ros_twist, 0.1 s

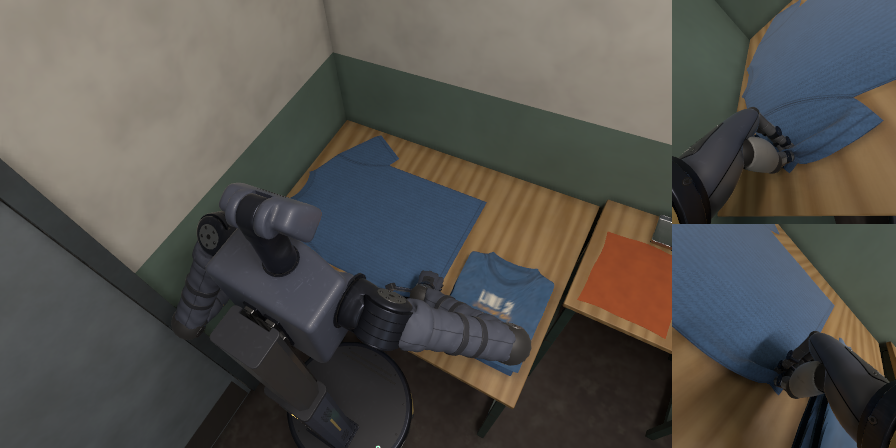R 381 -161 816, 0 0 -100, 97 26 0, 0, tips 14 37 125, 21 51 126, 1 52 126, -12 47 121, -28 49 110. L 263 343 816, 1 0 -100, -97 -25 -1, 0, tips 15 -38 125, 22 -50 125, 7 -51 126, -12 -47 122, -28 -49 109. Base. Camera -196 -456 2243, 38 41 -83, 54 -83 -16

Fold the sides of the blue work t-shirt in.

right_twist: {linear: {x: 0.000, y: 0.000, z: 0.000}, angular: {x: 0.00, y: 0.00, z: 0.00}}
right_gripper: {position: 0.000}
right_thumb: {thumb_x: 0.000, thumb_y: 0.000, thumb_z: 0.000}
right_index: {index_x: 0.000, index_y: 0.000, index_z: 0.000}
right_middle: {middle_x: 0.000, middle_y: 0.000, middle_z: 0.000}
right_ring: {ring_x: 0.000, ring_y: 0.000, ring_z: 0.000}
right_little: {little_x: 0.000, little_y: 0.000, little_z: 0.000}
left_twist: {linear: {x: 0.000, y: 0.000, z: 0.000}, angular: {x: 0.00, y: 0.00, z: 0.00}}
left_gripper: {position: 0.000}
left_thumb: {thumb_x: 0.000, thumb_y: 0.000, thumb_z: 0.000}
left_index: {index_x: 0.000, index_y: 0.000, index_z: 0.000}
left_middle: {middle_x: 0.000, middle_y: 0.000, middle_z: 0.000}
left_ring: {ring_x: 0.000, ring_y: 0.000, ring_z: 0.000}
left_little: {little_x: 0.000, little_y: 0.000, little_z: 0.000}
cmd_vel: {linear: {x: 0.000, y: 0.000}, angular: {z: 0.00}}
